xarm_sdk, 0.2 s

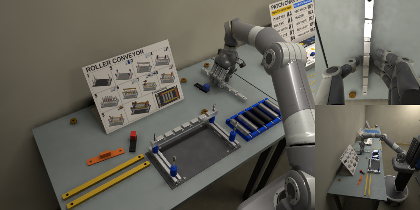R 713 -307 840, -1 4 -100, -3 100 4, 38, tips 0 -31 176, 30 30 178, 0 30 178, -30 31 178. Base. Camera -20 523 1635, 64 -38 -67, -52 -85 -1
arm.set_servo_cartesian([713.3, -307.4, 840.3, 177.7, -0.3, -178.5])
arm.set_gripper_position(214)
arm.move_thumb(0.0, -31.4, 175.7)
arm.move_index(30.3, 30.0, 178.0)
arm.move_middle(0.0, 30.1, 177.9)
arm.move_ring(-30.3, 30.5, 177.6)
base.move(0.0, 0.0, 0.0)

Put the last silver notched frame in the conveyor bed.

arm.set_servo_cartesian([712.8, -307.7, 829.0, 177.7, -0.2, -178.5])
arm.set_gripper_position(224)
arm.move_thumb(0.0, -32.8, 176.4)
arm.move_index(30.3, 31.0, 178.0)
arm.move_middle(0.0, 30.8, 177.9)
arm.move_ring(-30.3, 31.0, 177.7)
